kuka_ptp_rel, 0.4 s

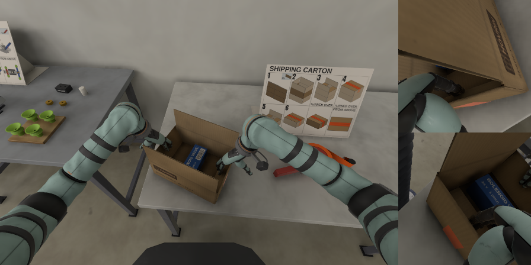R joints 41 39 -41 109 99 -108 18, 388 -123 86, -16 -31 -94, 19 92 -34, 81, tips 13 -10 103, 17 93 103, 3 93 105. L joints 37 31 -25 96 84 -106 -15, 494 169 83, 17 31 -94, -14 95 28, 81, tips 13 11 103, 18 -89 104, 5 -95 105. Torso joints 276. Base. Head 0 45. Camera 122 0 619, 64 0 -77, 0 -100 0

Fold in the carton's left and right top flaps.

R: PTP_REL {A1 1.64, A2 0.35, A3 -1.67, A4 -0.43, A5 1.60, A6 -1.91, A7 2.09}
R: GRIP(73.9)
R: SET_index({index_x 0.3, index_y -2.3, index_z 1.0})
R: SET_middle({middle_x 0.5, middle_y -2.8, middle_z 0.3})
L: PTP_REL {A1 0.15, A2 0.33, A3 -0.88, A4 0.94, A5 -1.72, A6 -0.70, A7 0.97}
L: GRIP(74.1)
L: SET_middle({middle_x -0.5, middle_y 3.8, middle_z -0.1})
